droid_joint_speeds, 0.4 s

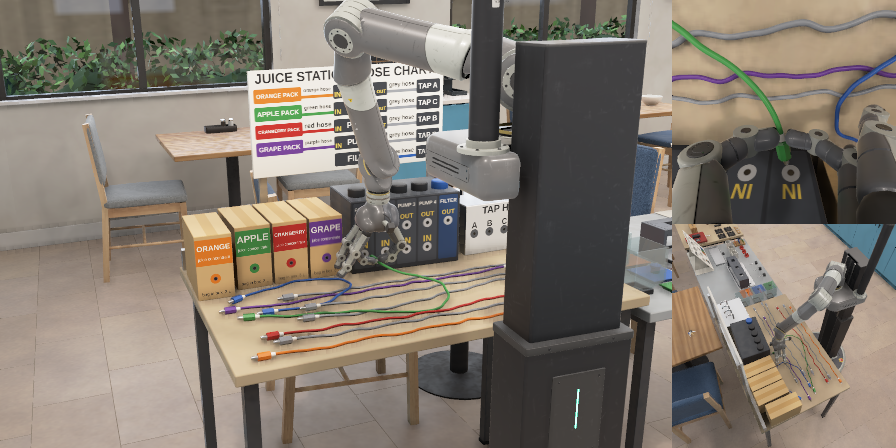R joints -46 71 -32 107 83 31 -149, 535 139 850, 10 0 -100, 4 100 0, 5, tips 0 -17 157, 30 103 173, 0 11 160, -30 95 176. Torso joints 979. Base. Camera -1181 764 1508, 92 -28 -29, -30 -96 -2

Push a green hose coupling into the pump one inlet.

[-0.02, 0.04, -0.03, -0.03, -0.01, 0.04, 0.01, 1.00, 0.000, 0.000, 0.000, 0.000, 0.000, 0.000, 0.000, 0.000, 0.000, 0.000, 0.000, 0.000, -0.001, 0.000, 0.000, 0.000]
